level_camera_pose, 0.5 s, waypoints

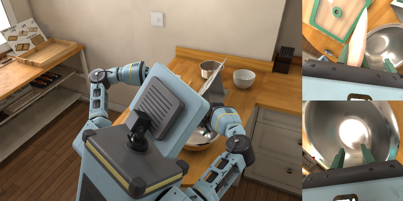R 217 982 1055, -22 92 32, 52 39 -76, 46. L 2 878 1146, -1 100 1, 100 1 2, 22. Base. Camera 1107, -3 59 81, 100 6 0
R554746514478592532552539424046 L501720536499600501600501502022 B500500500

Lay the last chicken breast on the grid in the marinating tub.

R569740492478592532552539424046 L501719536499600502600501502018
